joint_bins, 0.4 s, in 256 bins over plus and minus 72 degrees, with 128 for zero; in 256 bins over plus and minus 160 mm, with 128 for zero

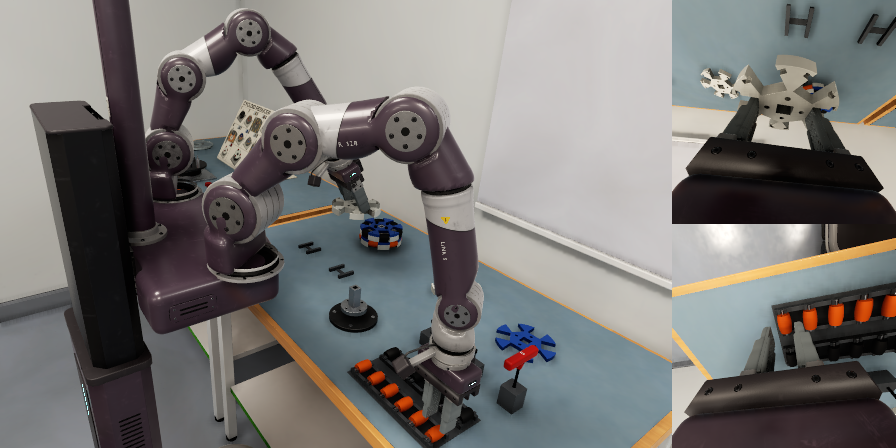R joints 55 39 26 101 0 14 -55, 265 -482 56, -1 1 -100, 1 100 1, 30. L joints -20 15 29 102 -37 10 48, 493 55 209, 43 -4 -90, 11 99 0, 66. Torso joints 772. Base. Camera -246 -859 669, 54 73 -41, 81 -58 4

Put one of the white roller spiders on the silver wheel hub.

128 128 128 128 128 128 128 80 95 112 157 111 108 146 181 151 128 128 128 128
